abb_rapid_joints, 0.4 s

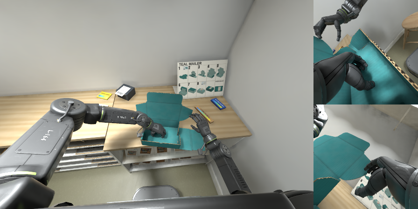R joints -23 21 4 110 139 -20 -117, 459 -230 984, 81 31 -50, 46 18 87, 55, tips 13 5 105, 17 73 105, 3 72 105, -10 74 102, -23 75 92. L joints 77 19 -120 85 -66 25 128, 428 -27 875, 0 0 -100, 12 99 0, 42, tips 13 -13 104, 17 -69 105, 3 -66 105, -11 -68 102, -23 -70 92. Torso joints 843. Base. Head -3 48. Camera 129 -5 1511, 67 -3 -74, -5 -100 0
T_ROB_R: MoveAbsJ [-22.7,20.7,4.1,110.3,138.7,-20.0,-117.4], vmax, fine, tool0;
T_ROB_R: g_MoveTo 54.7;
T_ROB_R: Set_thumb [12.8,5.1,104.7];
T_ROB_R: Set_index [17.4,73.0,105.5];
T_ROB_R: Set_middle [3.3,71.9,104.8];
T_ROB_R: Set_ring [-10.3,74.0,102.1];
T_ROB_R: Set_little [-23.2,75.3,91.6];
T_ROB_L: MoveAbsJ [77.0,19.2,-120.2,85.5,-66.5,24.6,128.1], vmax, fine, tool0;
T_ROB_L: g_MoveTo 42.4;
T_ROB_L: Set_thumb [12.6,-12.7,104.4];
T_ROB_L: Set_index [17.5,-69.0,105.4];
T_ROB_L: Set_middle [3.5,-66.3,105.0];
T_ROB_L: Set_ring [-10.8,-68.4,101.9];
T_ROB_L: Set_little [-23.0,-70.0,91.6];
Set_torso [842.7];
Set_base [0.0,0.0,0.0];
Set_head [-3.0,48.0];

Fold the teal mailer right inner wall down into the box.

T_ROB_R: MoveAbsJ [-21.9,21.1,3.7,109.8,138.7,-19.6,-117.1], vmax, fine, tool0;
T_ROB_R: g_MoveTo 56.8;
T_ROB_R: Set_thumb [13.0,4.9,104.7];
T_ROB_R: Set_index [17.4,73.2,105.5];
T_ROB_R: Set_middle [3.3,75.3,105.4];
T_ROB_R: Set_ring [-10.4,73.9,102.1];
T_ROB_R: Set_little [-23.2,75.3,91.8];
T_ROB_L: MoveAbsJ [75.9,19.2,-119.8,84.6,-66.3,24.8,126.9], vmax, fine, tool0;
T_ROB_L: g_MoveTo 41.9;
T_ROB_L: Set_thumb [12.6,-12.4,105.2];
T_ROB_L: Set_index [17.5,-67.0,105.4];
T_ROB_L: Set_middle [3.4,-67.3,105.0];
T_ROB_L: Set_ring [-10.8,-68.3,101.9];
T_ROB_L: Set_little [-23.3,-69.9,91.8];
Set_head [-3.1,48.0];
